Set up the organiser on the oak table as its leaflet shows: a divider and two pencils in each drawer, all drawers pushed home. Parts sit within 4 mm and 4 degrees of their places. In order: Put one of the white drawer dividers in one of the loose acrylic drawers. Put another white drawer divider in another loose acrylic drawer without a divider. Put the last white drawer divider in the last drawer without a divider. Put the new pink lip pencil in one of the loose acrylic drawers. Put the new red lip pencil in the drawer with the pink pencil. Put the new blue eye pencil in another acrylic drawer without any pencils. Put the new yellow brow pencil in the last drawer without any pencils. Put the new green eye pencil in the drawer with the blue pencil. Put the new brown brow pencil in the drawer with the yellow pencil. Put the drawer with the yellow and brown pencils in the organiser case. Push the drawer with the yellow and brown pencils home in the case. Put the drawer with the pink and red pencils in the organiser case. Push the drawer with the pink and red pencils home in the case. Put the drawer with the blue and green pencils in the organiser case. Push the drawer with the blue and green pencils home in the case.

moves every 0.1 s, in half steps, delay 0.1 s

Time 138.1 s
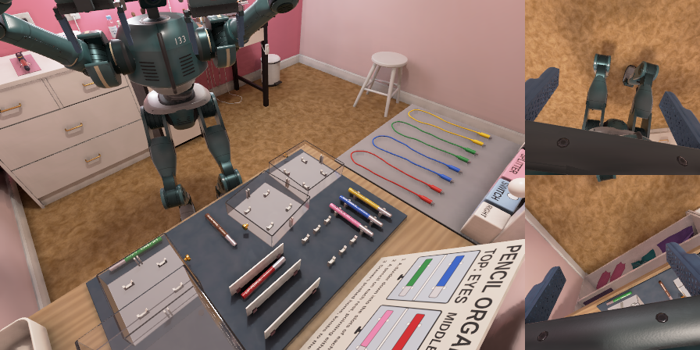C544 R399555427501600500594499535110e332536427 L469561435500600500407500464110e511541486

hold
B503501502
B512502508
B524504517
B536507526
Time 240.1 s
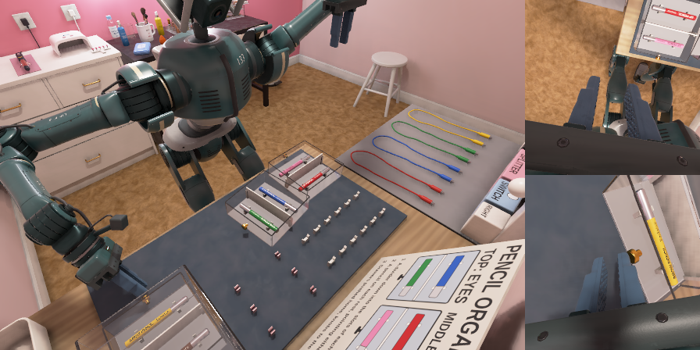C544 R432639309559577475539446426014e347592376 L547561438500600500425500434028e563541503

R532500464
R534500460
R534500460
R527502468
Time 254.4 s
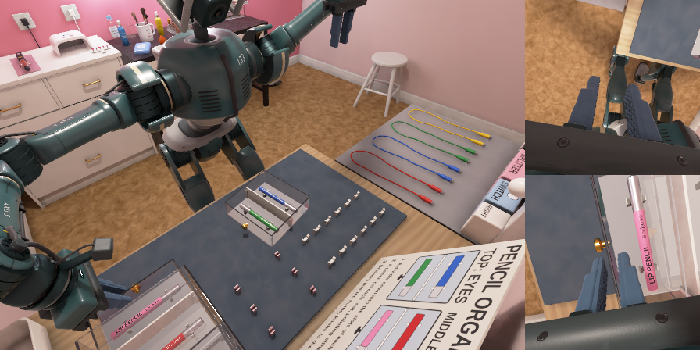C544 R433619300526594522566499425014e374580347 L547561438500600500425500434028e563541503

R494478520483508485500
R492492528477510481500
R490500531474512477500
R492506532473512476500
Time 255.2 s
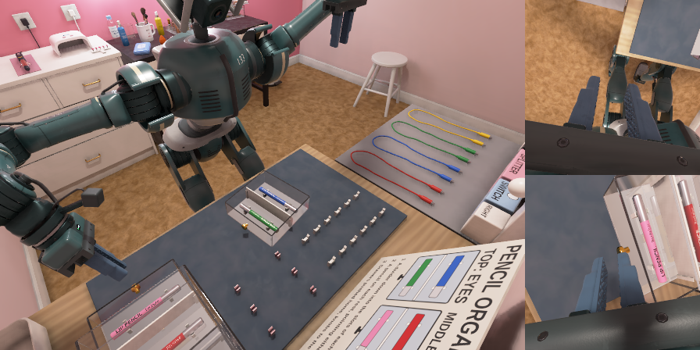C544 R430617309551585487549459423014e351587369 L547561438500600500425500434028e563541503

R510536499485508486500
R515524491491504492500
R520510479
R526502469
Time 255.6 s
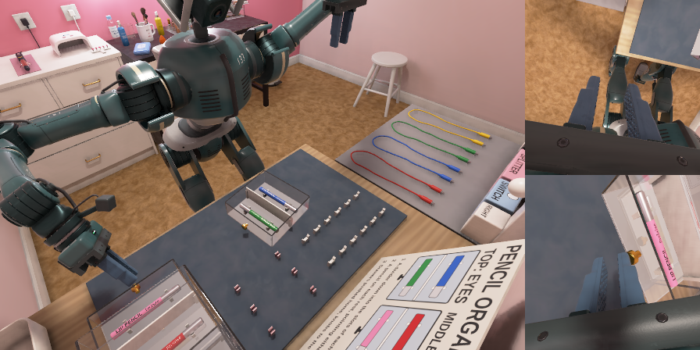C544 R432624309559577475540446426014e347589375 L547561438500600500425500434028e563541503

R532500464500500500500
R534500460
R534500460
R527500468
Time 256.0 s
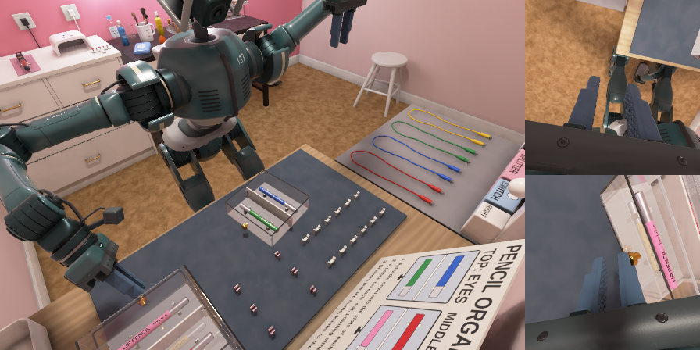C544 R438624302559577475540445426013e352587367 L547561438500600500425500434028e563541503

R520500479
R513500487
R508500491
R504500493
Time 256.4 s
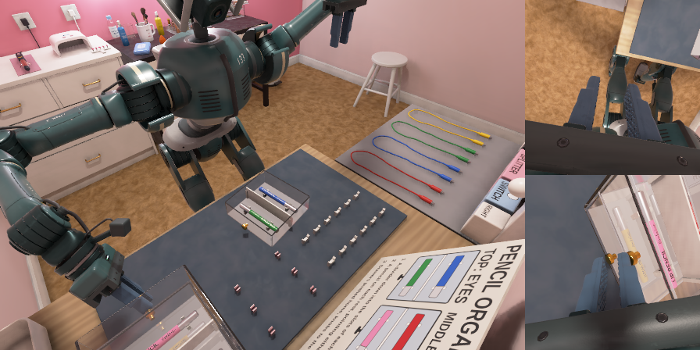C544 R443625297559577475540445426014e356585362 L547561438500600500425500434028e563541503

hold
hold
R492496509
R487492525502504501500
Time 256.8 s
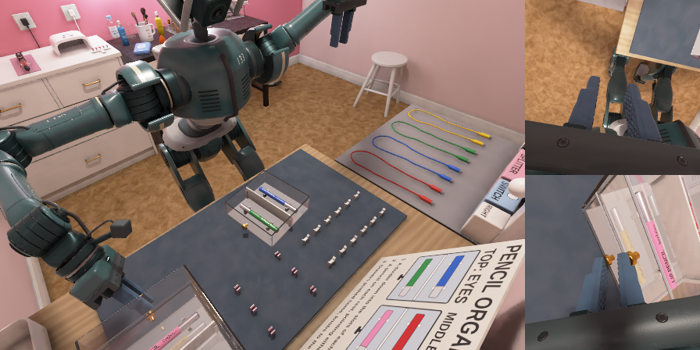C544 R443624296559577475540445426013e356585362 L547561438500600500425500434028e563541503

R501492540508514503500
R524494548514526504500
R550498555519538507500
R568498561524548508500
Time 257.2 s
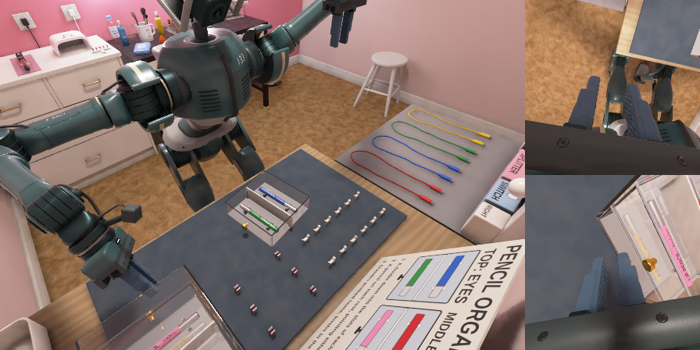C544 R446623305554580473530452418014e354586364 L547561438500600500425500434028e563541503

R576498564525552509500
R577500565528552508500
R577500565528554508500e588470435
R576498567528554508500e599460439
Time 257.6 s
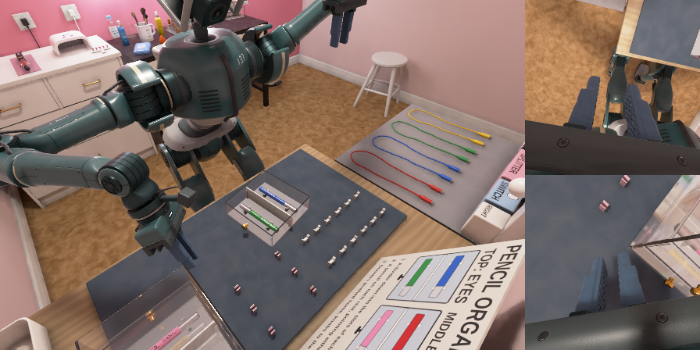C544 R462623319538588472499470405014e366582353 L547561438500600500425500434028e563541503

R576496567527552510500
R575498568527552510500
R575498568526552507500
R575498565526550507500
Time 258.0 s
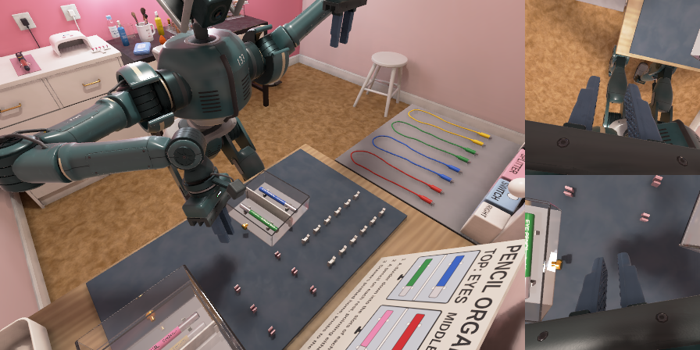C544 R479622334522595479463488408014e389574341 L547561438500600500425500434028e563541503

R564498556522544507500
R551498546517536506500
R536498532512524503500
R523498519508514503500
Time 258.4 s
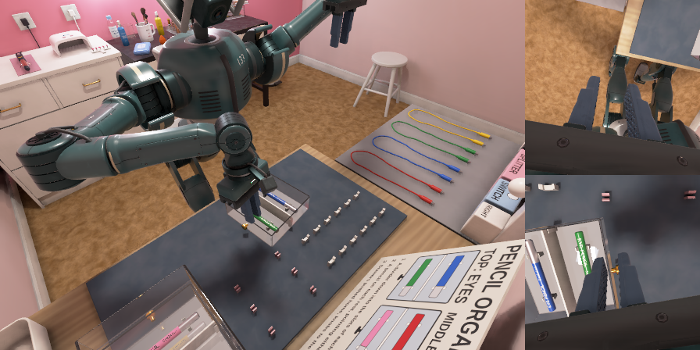C544 R492622345512599488438498422014e410571338 L547561438500600500425500434028e563541503

R509500508504506500500
hold
hold
R500500500
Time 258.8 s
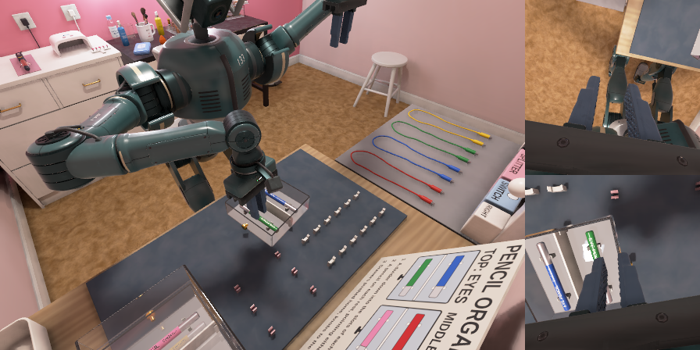C544 R493622347511599491434500425014e414570338 L547561438500600500425500434028e563541503

R499500502500500500508
R487506509
R472512518
R452522531e461502502
R442532539
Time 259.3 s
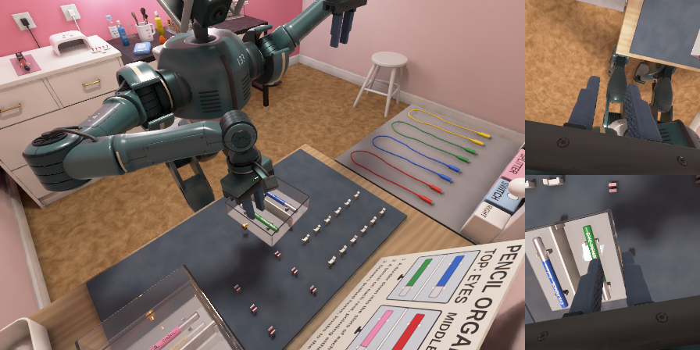C544 R491623349511599491434500425022e411571337 L547561438500600500425500434028e563541503

R457544532
R475554517
R491550506
R497540501
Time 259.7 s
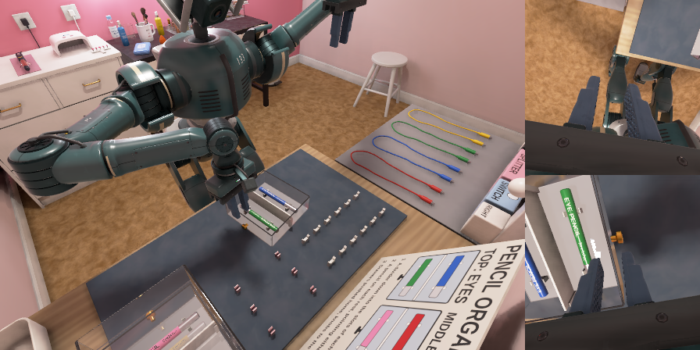C544 R482632355511599490434500425022e404574338 L547561438500600500425500434028e563541503

R500530500
R500524500
hold
R500504500
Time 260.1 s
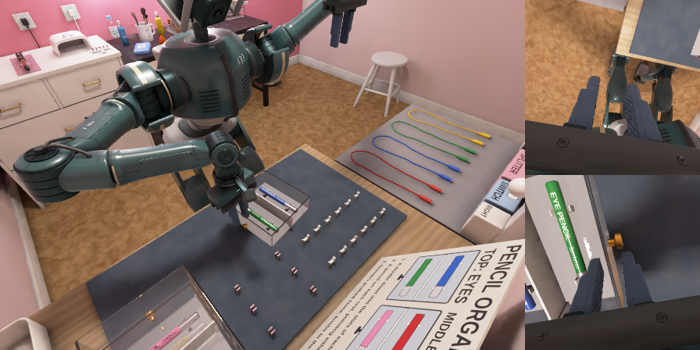C544 R481639355511599490434500425022e404577337 L547561438500600500425500434028e563541503

hold
hold
R500500500500500500478
hold
hold
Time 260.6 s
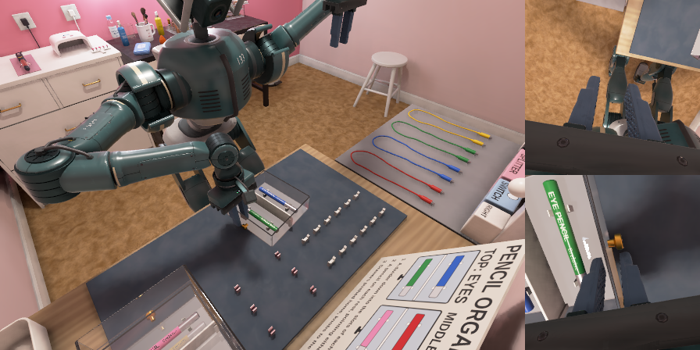C544 R481640355511599490434500425013e404577337 L547561438500600500425500434028e563541503

hold
hold
hold
R498494503
R495484508
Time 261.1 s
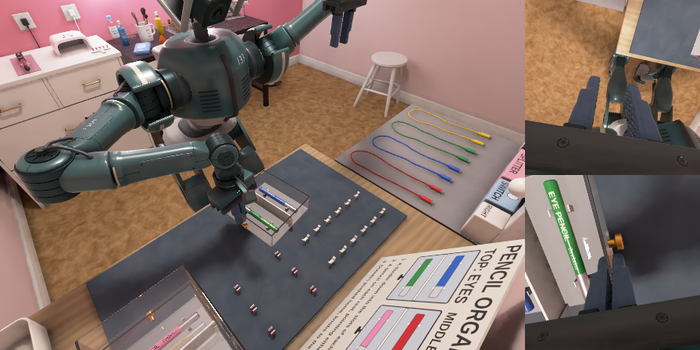C544 R481640355511599490434500425003e404577337 L547561438500600500425500434028e563541503

R485478509501504498500
R472478506501510498500
R464480501500518500500
R459480493500522500500
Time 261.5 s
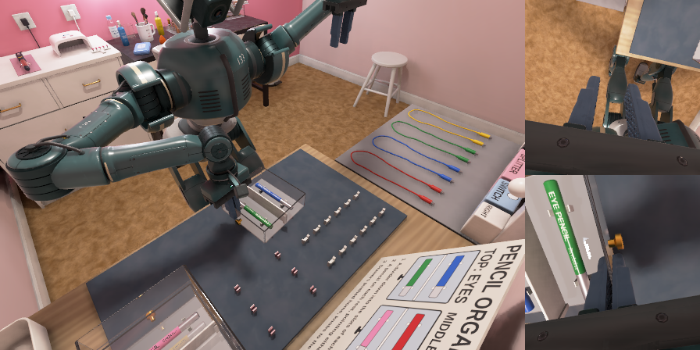C544 R477636357510599490431500428003e401576338 L547561438500600500425500434028e563541503

R457482490500524500500
R457482490500526500500
R456482491500526500500
R457482490500526500500
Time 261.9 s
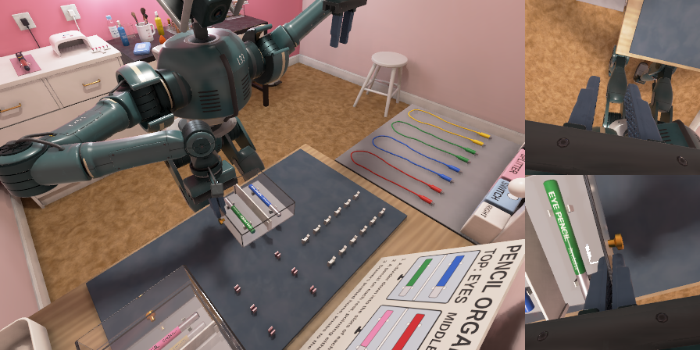C544 R468632355508599488418499442003e392576340 L547561438500600500425500434028e563541503

R459482491500526500500e462496516
R461482490500526500500e462494516
R460482492500526500500
R460482492500526500500
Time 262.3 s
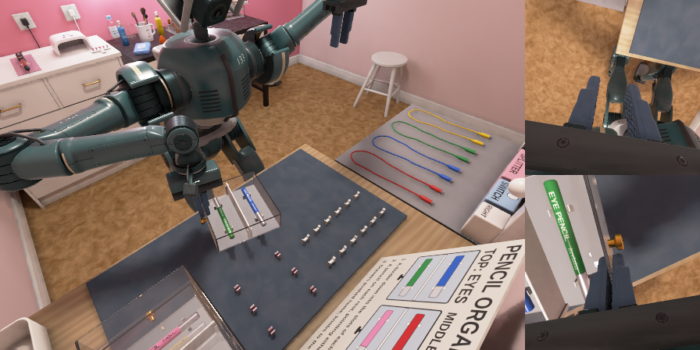C544 R459628352505599486409499459003e384575343 L547561438500600500425500434028e563541503

R463482491500524500500
R463482491499524502500
R466482490499526502500
R466482490500526500500
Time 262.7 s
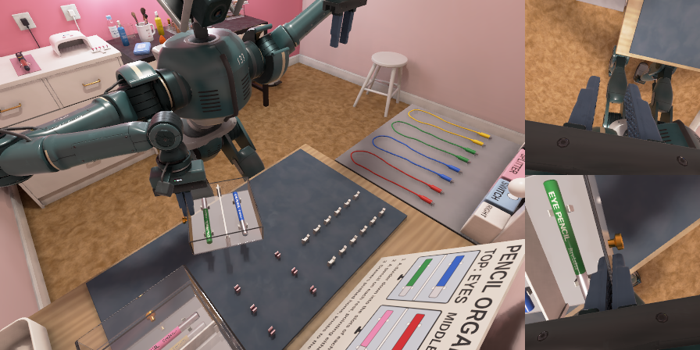C544 R450625350501599485403497477003e376576346 L547561438500600500425500434028e563541503

R466482490500526500500
R466482490500526500500
R469480490498526499500
R469480490498526499500
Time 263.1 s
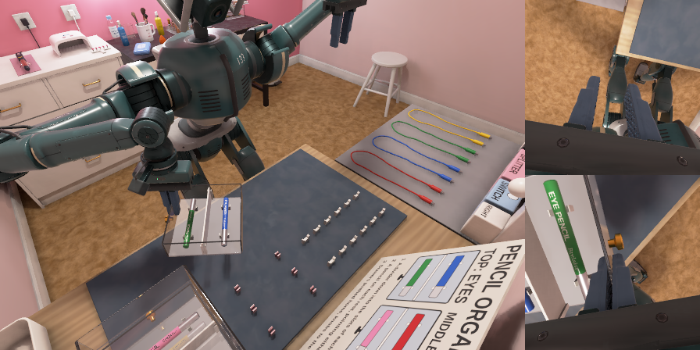C544 R443621348497599486400497497003e371577350 L547561438500600500425500434028e563541503

R469482490500524500500
R471482489500524500500
R471482489500526500500
R471482489500526500500
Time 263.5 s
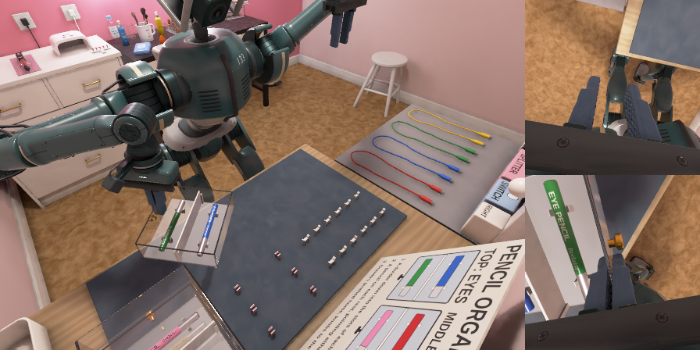C544 R436617346494599487401497516003e366579353 L547561438500600500425500434028e563541503

R472482488500526500500
R472482488499526502500
R475482487499526502500
R476480485500524500500
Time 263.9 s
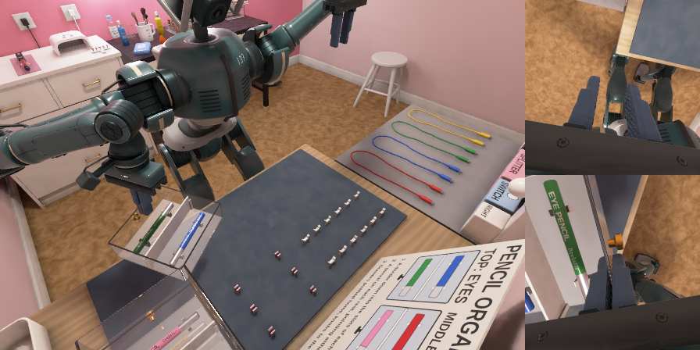C544 R430614343491599488406495535003e363580355 L547561438500600500425500434028e563541503

R476480482500524500500
R475480480501526503500
R481482481501522503500
R488484485501516503500e501494503
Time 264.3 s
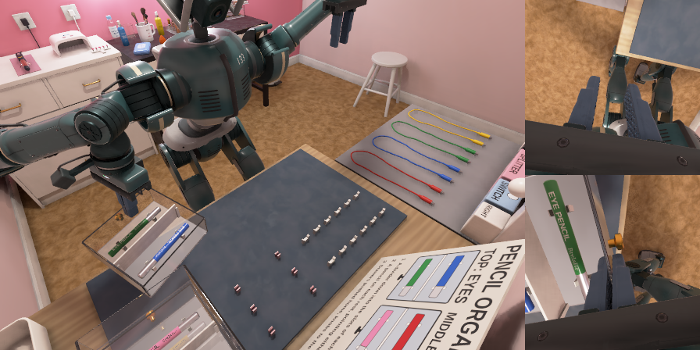C544 R425610340487599492415493552003e362581356 L547561438500600500425500434028e563541503

R490488489499512502500e497484505 Le500502500
R490488489500512500500e497480508
R489486484500514500500e495480508
R487480475501520503500e500472504
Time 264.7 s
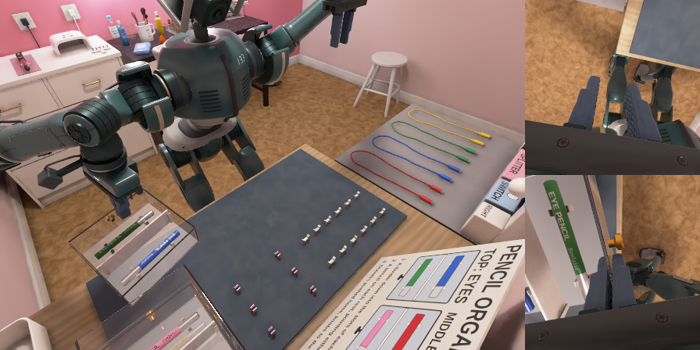C544 R422608337485599494420492560003e361578357 L547561438500600500425500434028e563541503

R490480468501522503500e507470500
R497484463501520503500e516468493
R505490461501514503500e522472488
R511494467501508503500e523478486
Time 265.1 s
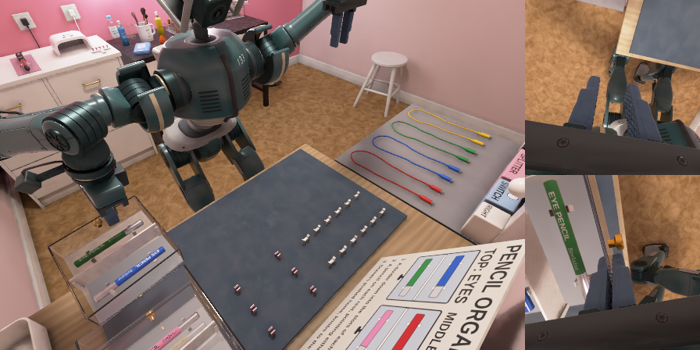C544 R421604330482598499430488571003e363572357 L547561438500600500425500434028e563541503

R514498478
R509498489
R502498497498500499500
hold
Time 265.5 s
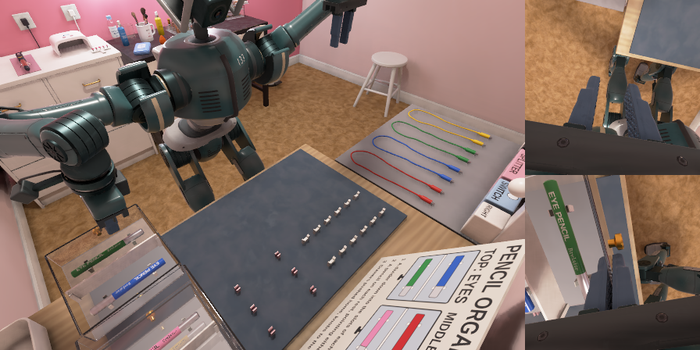C544 R423604326481598500432487572003e366568355 L547561438500600500425500434028e563541503

hold
hold
R504498498
R506500494
R504500493e506504494
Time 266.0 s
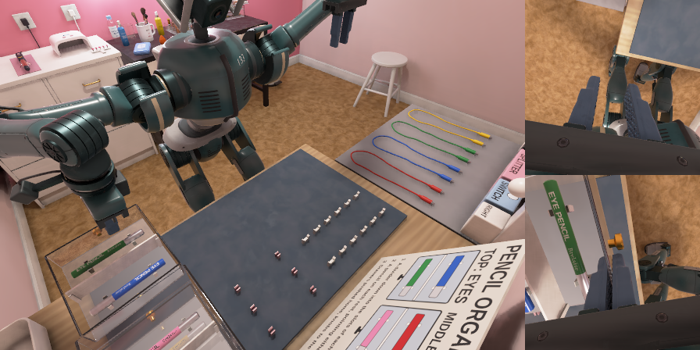C544 R423604326481598500432487572003e366568355 L547561438500600500425500434028e563541503

R504498493498502499500e506504494
R506496494498504499500e508498495
R507496497500504500500
R506494499500504500500
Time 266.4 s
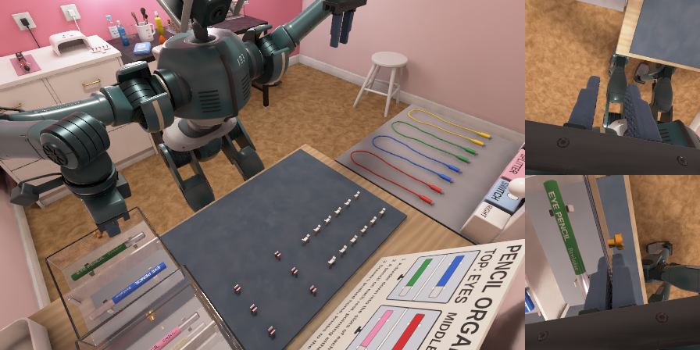C544 R424604324481598500433487573003e368568354 L547561438500600500425500434028e563541503

R507494497
R508496495
R507498493
R507500493497500498500
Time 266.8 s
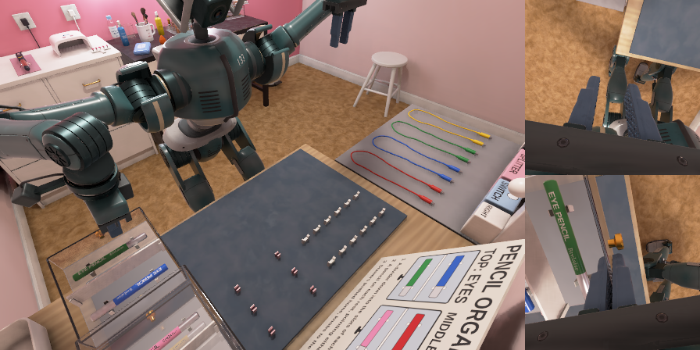C544 R426604324481598501434487574003e369567353 L547561438500600500425500434028e563541503

R507502493495500497500
R505502496
hold
hold
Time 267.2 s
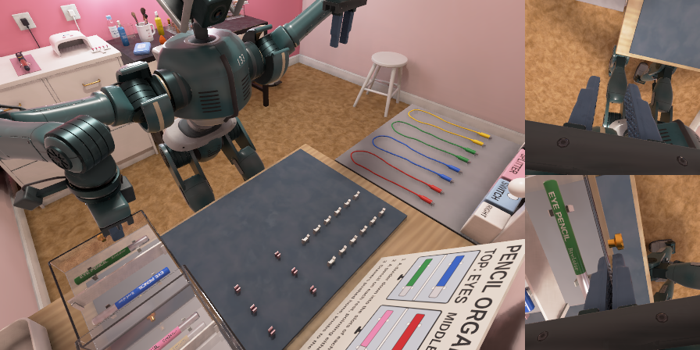C544 R427604323482598500434488574003e370566353 L547561438500600500425500434028e563541503

R506504494495500497500
R513510487491500492500
R520514479489500491500
R524514473489500491500
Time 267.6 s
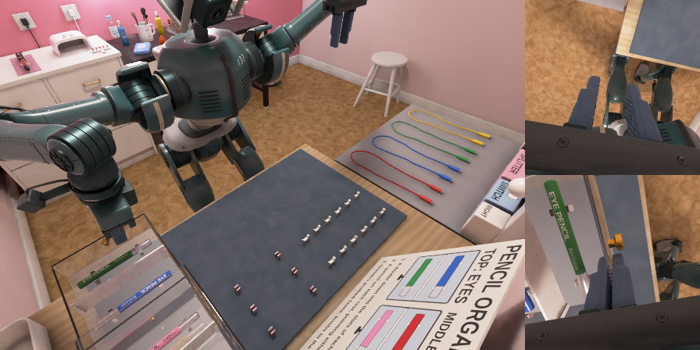C544 R429606321485599496434493575003e370567353 L547561438500600500425500434028e563541503

R529512469491500492500
R532510464492500495500
R534506460493500496500
R538502458
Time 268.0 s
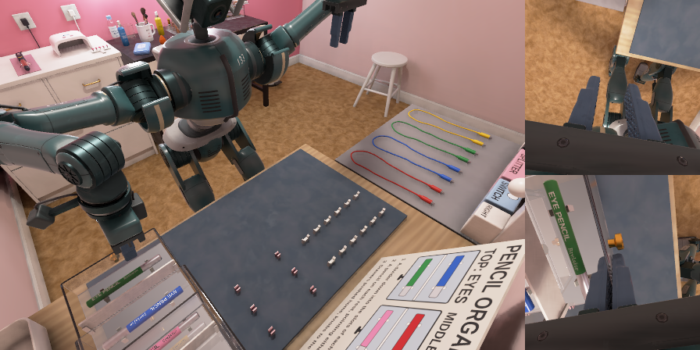C544 R435609313489599491434500575003e373566351 L547561438500600500425500434028e563541503

R539500456
R539500456e547472485
R532500464497500498500
R520500475
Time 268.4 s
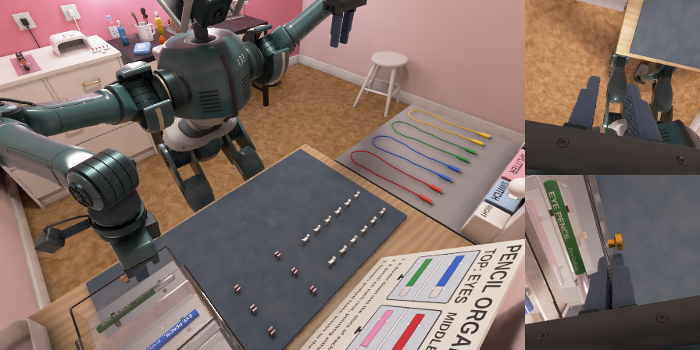C544 R443609304490599490434501575003e382560347 L547561438500600500425500434028e563541503

R510498487
hold
hold
hold
R500500500500500500514
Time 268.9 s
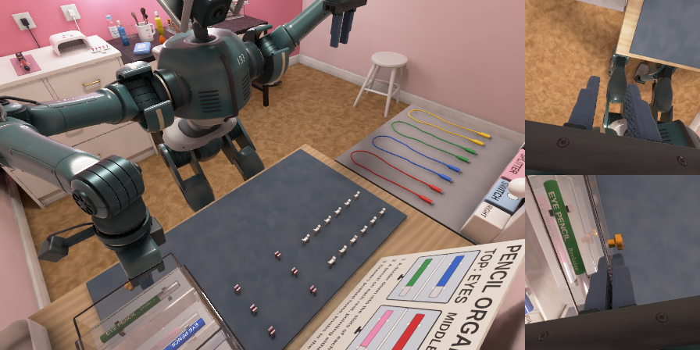C544 R445609302491599490434501575003e386559346 L547561438500600500425500434028e563541503

R500500500500500500511
R498500499
R498500499
hold
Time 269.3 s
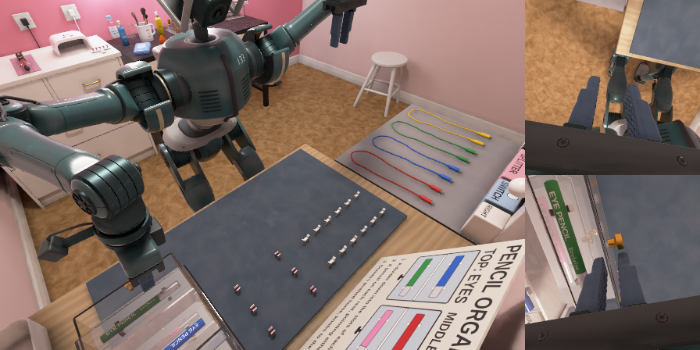C544 R445609302491599490434501575014e386559346 L547561438500600500425500434028e563541503

hold
R500490500
R500474500
R499458502
R496450502498500499500
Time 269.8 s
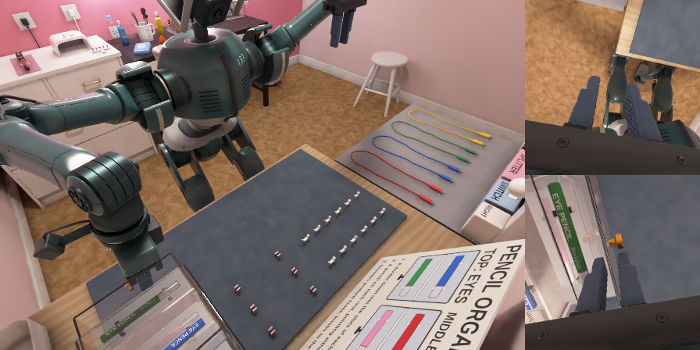C544 R445607302491599490434502575014e386558346 L547561438500600500425500434028e563541503

R487458506494498494500
R474476512485498486500
R462498516477496481500
R461510518473494476500
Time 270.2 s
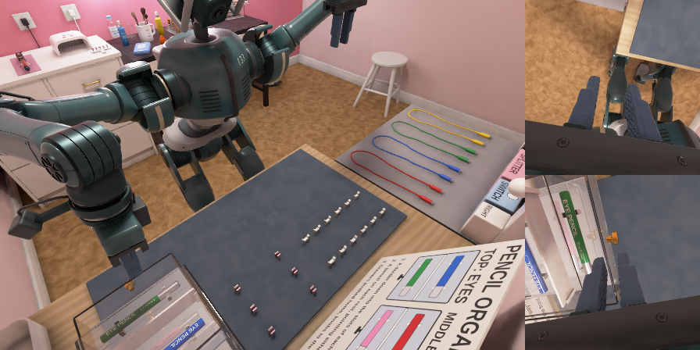C544 R442598303496599484433509574014e380559349 L547561438500600500425500434028e563541503

R467524515474494477500
R477542507476496478500
R488548500480498483500
R497542493486498489500
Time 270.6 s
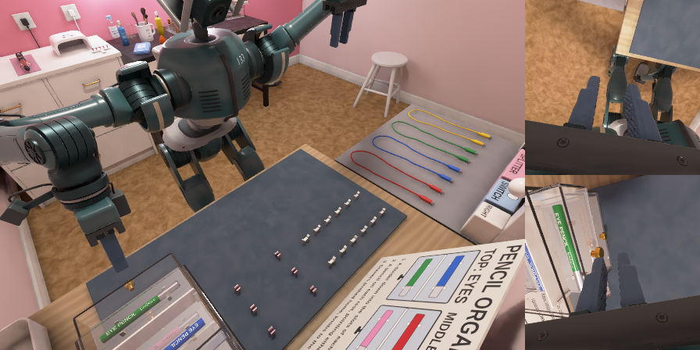C544 R435604306513593465435534567014e363575356 L547561438500600500425500434028e563541503

R507526485493498493500
R517512477
R525502471
R530500467
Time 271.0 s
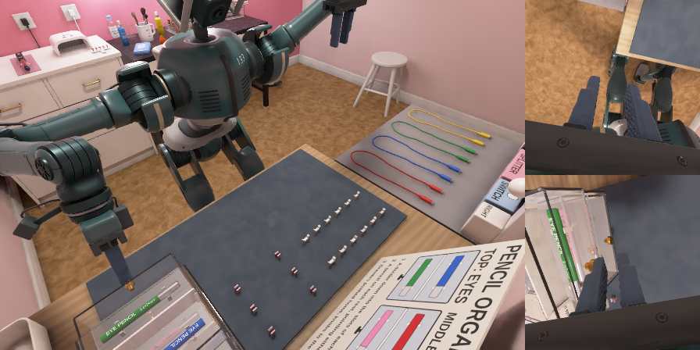C544 R436610303519589459436543564013e361580358 L547561438500600500425500434028e563541503

R526500469
R518502478
R511500486
R508500491
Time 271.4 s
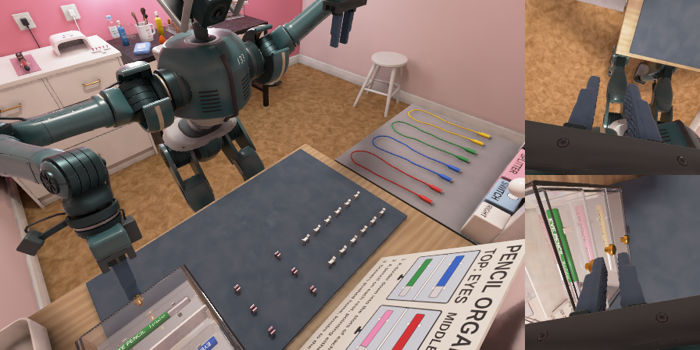C544 R441610297519589459436542564014e366574354 L547561438500600500425500434028e563541503

R506500494
hold
hold
R494498506
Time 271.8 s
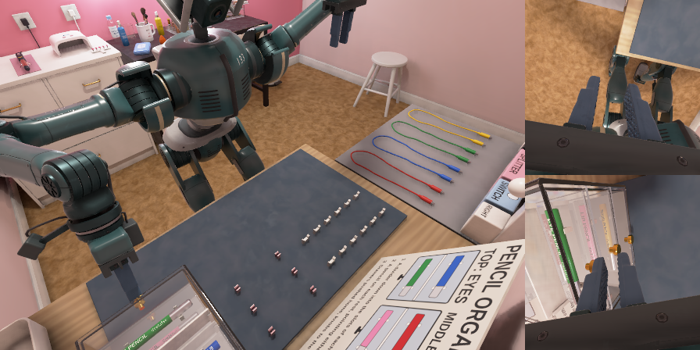C544 R442610296519590460436542564013e367573353 L547561438500600500425500434028e563541503

R485494517
R474488531
R468486536
R474490531
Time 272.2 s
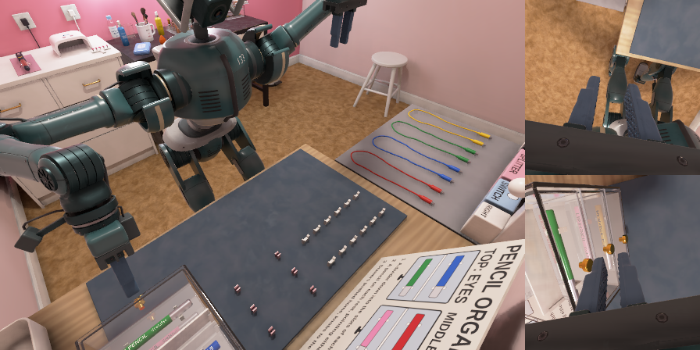C544 R439608299519589459436543564014e364576355 L547561438500600500425500434028e563541503

R483494520
R492496509
hold
hold
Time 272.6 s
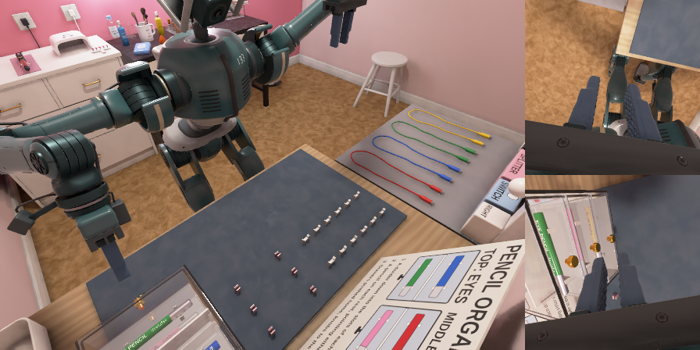C544 R435607304519589459436543564014e360580358 L547561438500600500425500434028e563541503

hold
R489486510500500500536
R478474520
R476470523
R480476521
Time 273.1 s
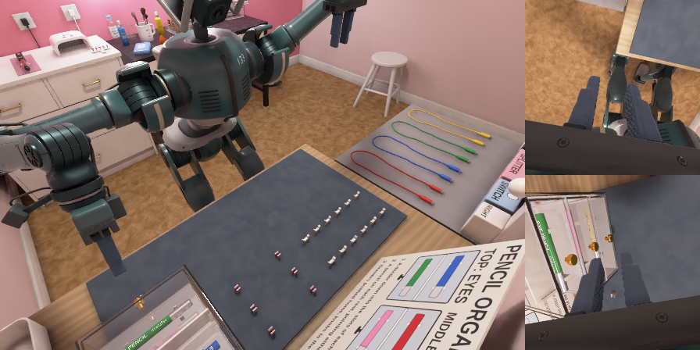C544 R433604306519589459436543564024e359582359 L547561438500600500425500434028e563541503

R488486511
hold
hold
hold
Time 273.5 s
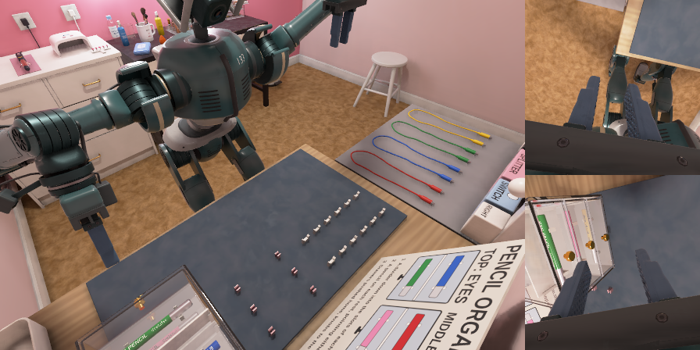C544 R430601309519589459436543564050e358583360 L547561438500600500425500434028e563541503

hold
hold
R500498500
hold
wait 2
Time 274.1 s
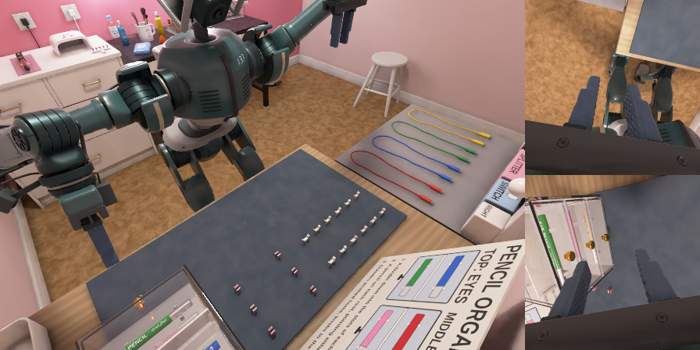C544 R430600309519589459436543564050e358583360 L547561438500600500425500434028e563541503

hold
hold
hold
hold
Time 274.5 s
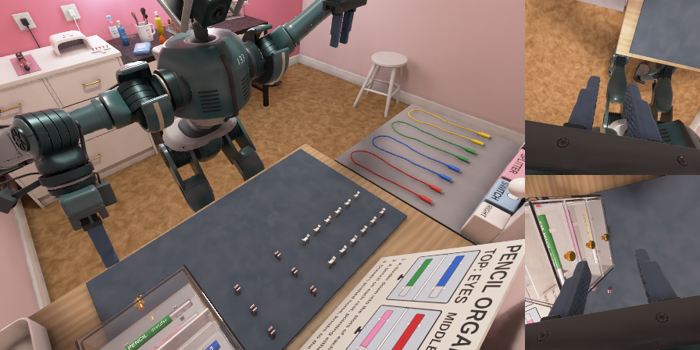C544 R430600309519589459436543564050e358583360 L547561438500600500425500434028e563541503

hold
